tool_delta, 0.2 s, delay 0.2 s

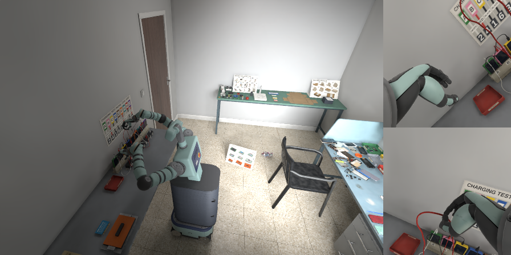R -572 897 1318, -31 81 -50, -94 -20 26, 0, tips 15 32 91, 16 43 92, 6 37 56. L -545 1006 1094, -33 94 7, 92 34 -21, 29, tips 12 -19 104, 18 -60 106, 3 -60 105. Base. Camera 2147, -1 55 83, 100 1 0

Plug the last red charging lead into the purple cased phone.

R514505479499500500501t500503498i501496497m500500500 L500500500500500500501t500500500m500500500 B500500500
